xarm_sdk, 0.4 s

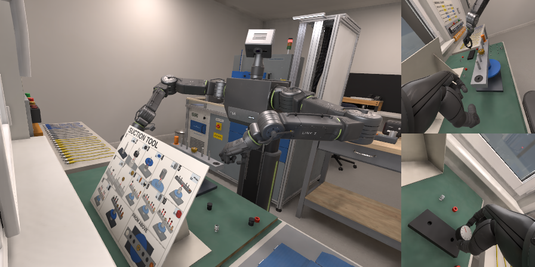R 602 -284 888, 0 0 -100, 100 -4 0, 16, tips 13 19 104, 14 57 105, 6 38 53, -8 34 48, -18 35 43. L 440 211 982, -21 -15 -96, -57 82 0, 17, tips 14 -19 90, 14 -60 92, 5 -37 62, -8 -34 55, -18 -33 50. Base. Camera 992 625 1273, -66 -70 -27, -74 66 8
right.set_servo_cartesian([602.5, -283.7, 888.4, -179.8, 0.1, 87.6])
right.set_gripper_position(171)
right.move_thumb(13.4, 18.7, 104.2)
right.move_index(13.6, 57.3, 105.5)
right.move_middle(5.8, 37.9, 53.0)
right.move_ring(-8.0, 34.1, 48.0)
right.move_little(-18.1, 34.5, 43.1)
left.set_servo_cartesian([440.5, 210.6, 982.0, -179.8, -15.2, -145.0])
left.set_gripper_position(177)
left.move_thumb(14.1, -19.0, 90.5)
left.move_index(13.9, -60.1, 91.6)
left.move_middle(5.4, -36.6, 61.9)
left.move_ring(-8.3, -33.9, 55.1)
left.move_little(-17.6, -33.0, 50.0)
base.move(0.0, 0.0, 0.0)

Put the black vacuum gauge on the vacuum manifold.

right.set_servo_cartesian([594.7, -227.5, 957.8, -179.8, 0.2, 104.6])
right.set_gripper_position(10)
right.move_thumb(15.2, 33.6, 100.3)
right.move_index(15.2, 42.0, 101.2)
right.move_middle(5.8, 38.0, 53.0)
right.move_ring(-8.0, 35.1, 47.0)
right.move_little(-17.7, 33.8, 43.6)
left.set_servo_cartesian([440.5, 210.5, 982.1, -179.7, -15.3, -145.0])
left.set_gripper_position(182)
left.move_thumb(13.3, -18.5, 90.5)
left.move_middle(5.4, -36.7, 61.5)
left.move_ring(-8.4, -33.8, 55.0)
left.move_little(-17.8, -33.0, 49.7)
